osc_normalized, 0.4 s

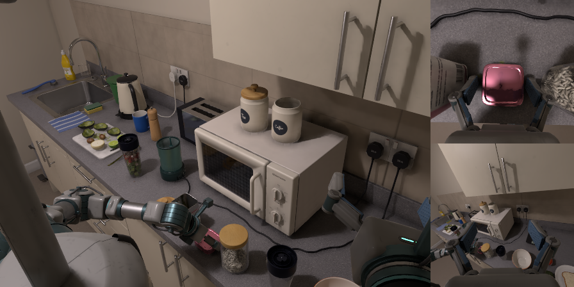R 264 -358 1501, 93 37 -7, 35 -92 -20, 96. L 471 127 923, 52 -9 -85, -16 -99 0, 90. Base. Camera -102 -400 1786, 66 54 -53, 60 -80 -6

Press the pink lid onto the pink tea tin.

[0.000, 0.000, 0.000, 0.000, 0.000, 0.000, -1.00, 0.000, 0.000, -0.006, 0.000, 0.000, 0.000, -0.15, 0.000, 0.000, 0.000]
